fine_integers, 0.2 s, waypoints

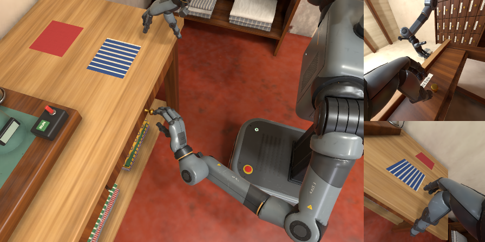R 609 -20 876, 0 0 -100, 100 0 0, 96, tips 17 -13 122, 29 106 124, 6 107 125, -18 107 121. L 539 213 700, 90 -36 -25, 0 58 -82, 38, tips 17 -20 124, 26 -75 124, 6 -75 125, -15 -74 121. Camera 322 621 1491, 16 -46 -87, -95 -32 0
60932,-1954,87593,22220,22205,-1,9600,1682,-1268,12194,2905,10594,12350,560,10698,12462,-1797,10677,12109,53904,21266,69955,-5954,18440,-9527,3818,1673,-2016,12362,2605,-7450,12446,560,-7518,12455,-1504,-7438,12111

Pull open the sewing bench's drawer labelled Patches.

60952,-1968,87573,22226,22204,-2,9600,1682,-1267,12195,2905,10593,12350,560,10697,12462,-1797,10676,12109,56348,20245,69126,-6019,18486,-9383,3319,1673,-2516,12262,2607,-7275,12446,560,-7326,12456,-1504,-7038,12111
